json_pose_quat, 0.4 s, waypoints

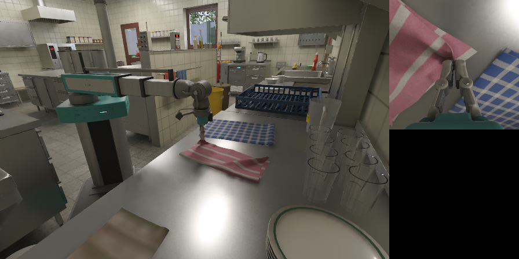R 528 542 34, -1 1 -100, -99 14 1, 2. Camera 1215 336 376, -89 23 -40, 26 97 -3
{"arm": {"position": [0.528, 0.542, 0.034], "rotation": [0.000, 0.655, -0.755, -0.006], "gripper": 0.002}}

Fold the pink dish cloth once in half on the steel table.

{"arm": {"position": [0.506, 0.539, 0.034], "rotation": [-0.001, 0.656, -0.754, -0.006], "gripper": 0.000}}
